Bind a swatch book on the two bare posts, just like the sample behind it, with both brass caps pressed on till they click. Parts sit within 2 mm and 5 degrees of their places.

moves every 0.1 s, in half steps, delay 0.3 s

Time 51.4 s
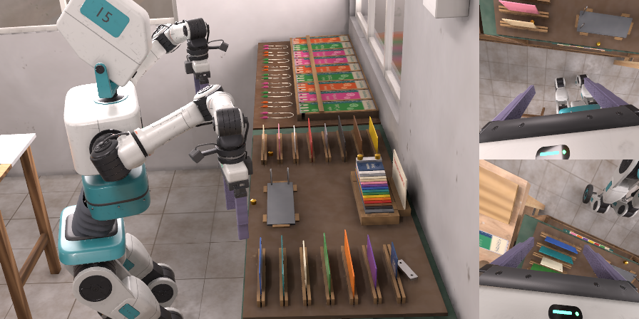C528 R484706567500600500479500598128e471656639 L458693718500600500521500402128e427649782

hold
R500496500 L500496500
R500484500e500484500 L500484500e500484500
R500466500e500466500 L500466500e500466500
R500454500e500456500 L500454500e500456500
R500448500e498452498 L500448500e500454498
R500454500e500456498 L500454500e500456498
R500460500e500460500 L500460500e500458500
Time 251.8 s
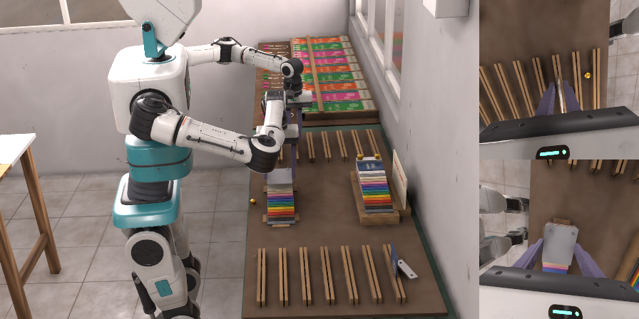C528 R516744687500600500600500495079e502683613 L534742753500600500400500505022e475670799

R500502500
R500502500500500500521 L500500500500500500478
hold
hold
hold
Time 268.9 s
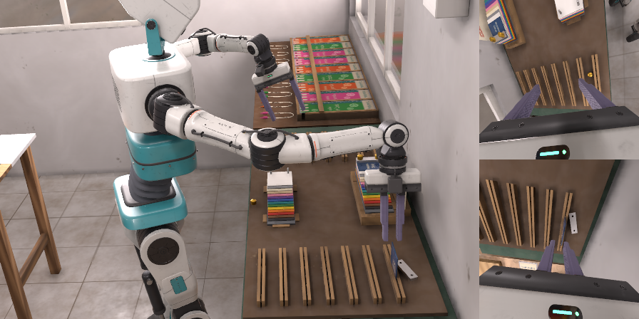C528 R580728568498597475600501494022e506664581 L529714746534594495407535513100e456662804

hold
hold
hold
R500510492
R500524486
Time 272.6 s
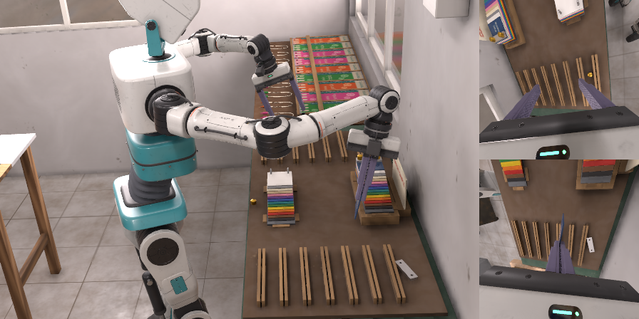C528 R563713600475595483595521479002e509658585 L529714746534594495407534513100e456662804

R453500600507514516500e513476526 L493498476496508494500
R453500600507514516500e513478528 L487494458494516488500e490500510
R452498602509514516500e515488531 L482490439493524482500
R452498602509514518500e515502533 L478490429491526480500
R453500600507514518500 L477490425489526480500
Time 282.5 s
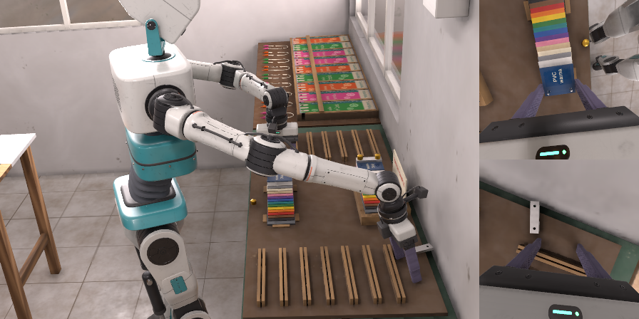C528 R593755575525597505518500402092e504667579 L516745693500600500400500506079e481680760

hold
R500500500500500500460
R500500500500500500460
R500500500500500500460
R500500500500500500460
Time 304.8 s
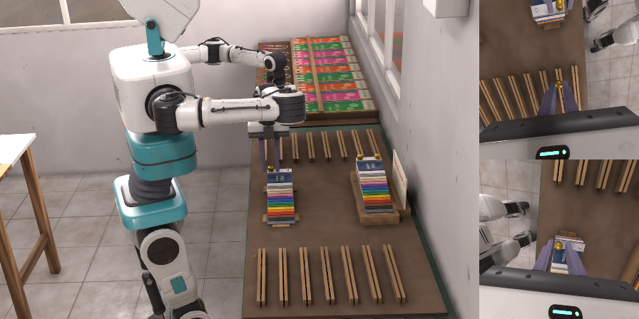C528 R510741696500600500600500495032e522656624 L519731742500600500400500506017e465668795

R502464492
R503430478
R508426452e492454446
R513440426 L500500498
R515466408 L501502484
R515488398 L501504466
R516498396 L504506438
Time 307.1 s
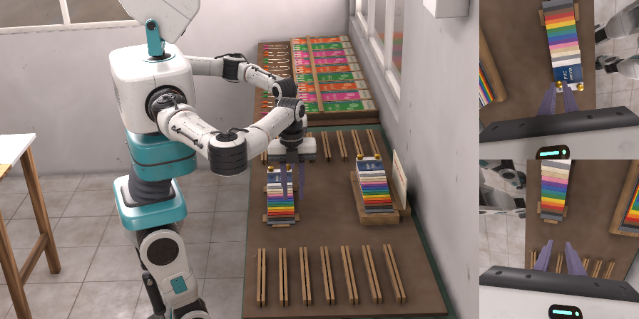C528 R522725623500600500600500495032e483655560 L523737691500600500400500506017e484672755

L500500508
L501502518
L501502526
L501502526
L501504518
L502506508
L500510502
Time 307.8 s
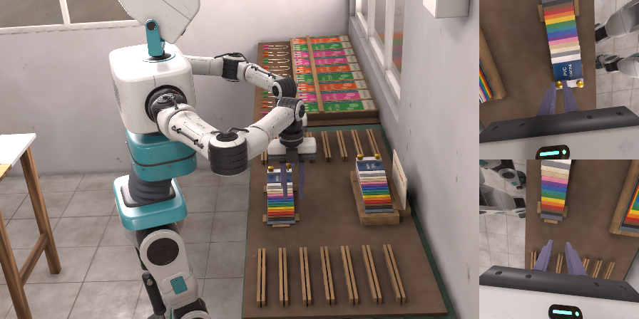C528 R522725623500600500600500495032e483655560 L523737694500600500400500506017e484672758

L500512502
L500508500
L500504500
hold
hold
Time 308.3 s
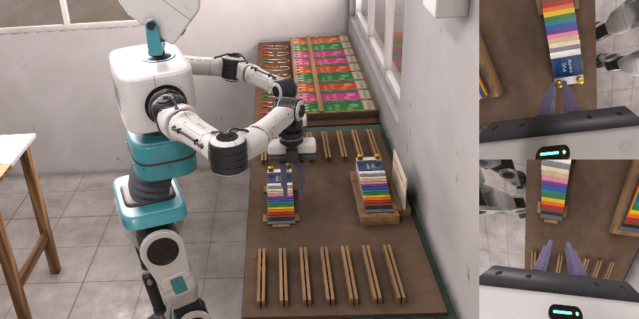C528 R522725623500600500600500495032e483655560 L524739697500600500400500506017e483673760

hold
L500502500
L500508500
L500512500
L500512500
L500514500
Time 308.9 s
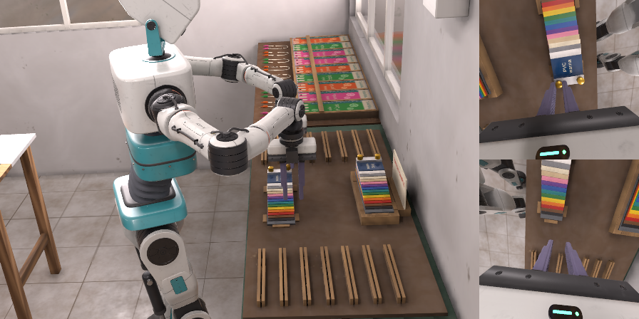C528 R522725623500600500600500495032e483655560 L523740697500600500400500506017e483674760

L500514500
hold
hold
L500504500
L500498500
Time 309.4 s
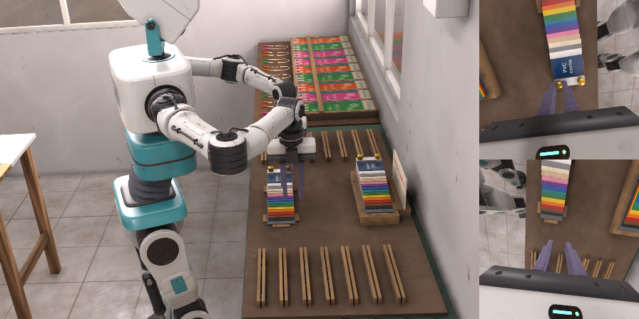C528 R522725623500600500600500495032e483655560 L524741697500600500400500506017e483674760

L500496500
L500494500
hold
hold
L500496500
L500500500500500500515
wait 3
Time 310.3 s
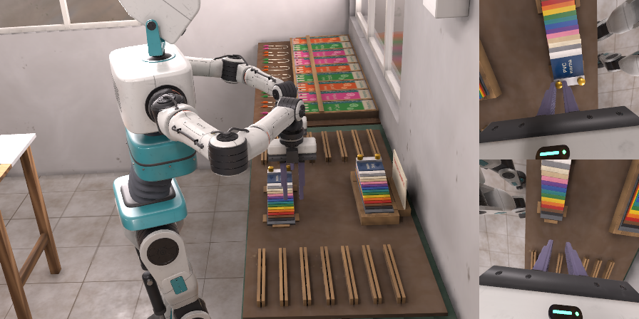C528 R522725623500600500600500495032e483655560 L523741697500600500400500506017e483674760

hold
hold
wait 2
L500464500
L502428504
L505408520e506450514
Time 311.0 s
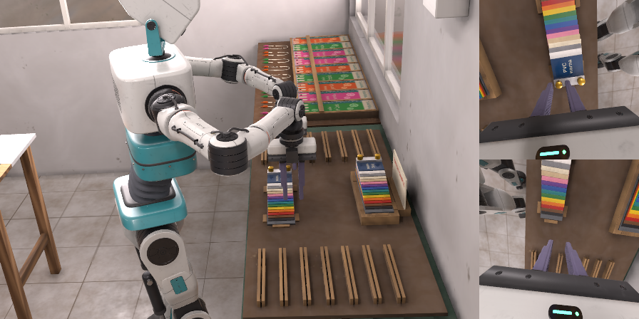C528 R522725623500600500600500495032e483655560 L523741697500600500400500506032e483674760

L507408540500500500528e501446528
L514428567
L517456587500500502500
L517478587
L515494575
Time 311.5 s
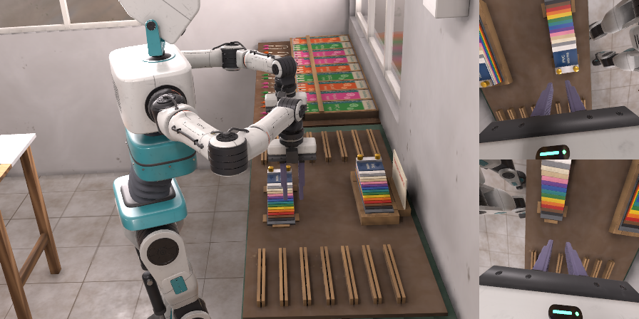C528 R522725623500600500600500495032e483655560 L525721703501600500400501506032e483664764

L512500552
L507502534
L503500516
hold
L500500500
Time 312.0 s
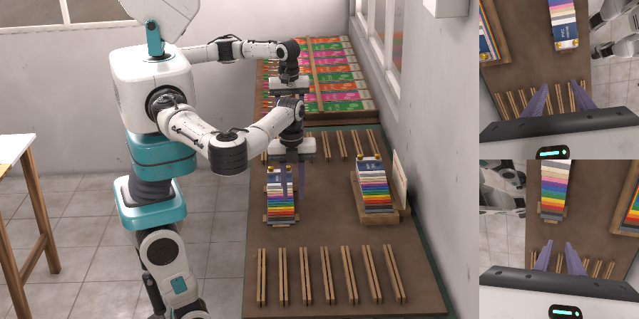C528 R522725623500600500600500495032e483655560 L529716723500600500400500506060e479662777

hold
hold
hold
hold
hold
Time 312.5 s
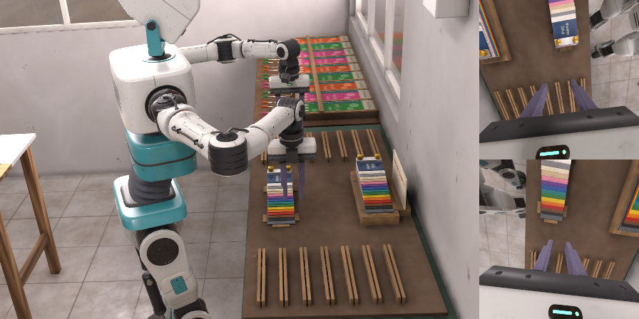C528 R522725623500600500600500495032e483655560 L529716724500600500400500506060e478662778

hold
hold
hold
hold
hold
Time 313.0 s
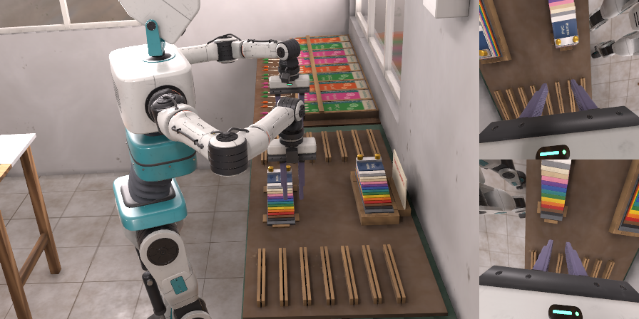C528 R522725623500600500600500495032e483655560 L529716724500600500400500506060e478662778

done
